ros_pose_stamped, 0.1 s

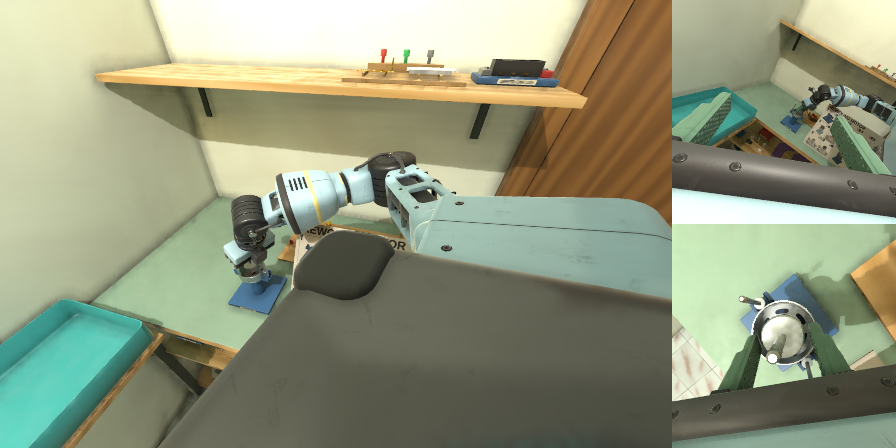R 504 -354 132, 33 -7 -94, -21 -98 0, 53. L 274 349 470, 62 -78 -7, -75 -62 21, 110. Base. Head -61 39. Camera 84 -75 632, 38 -68 -63, -87 -49 0
right_pose: {position: {x: 0.5043, y: -0.3541, z: 0.1323}, orientation: {x: 0.980, y: -0.104, z: 0.171, w: 0.020}}
right_gripper: {position: 0.0533}
left_pose: {position: {x: 0.2736, y: 0.3493, z: 0.4703}, orientation: {x: 0.688, y: -0.244, z: 0.581, w: 0.360}}
left_gripper: {position: 0.1100}
base: {forward: 0.0000, left: 0.0000, turn_left: 0.000}
head: {pan: -1.063, tilt: 0.676}

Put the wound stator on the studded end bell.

right_pose: {position: {x: 0.5043, y: -0.3540, z: 0.1476}, orientation: {x: 0.980, y: -0.104, z: 0.171, w: 0.020}}
left_pose: {position: {x: 0.2736, y: 0.3493, z: 0.4704}, orientation: {x: 0.688, y: -0.244, z: 0.581, w: 0.360}}
base: {forward: -0.0001, left: -0.0001, turn_left: 0.000}
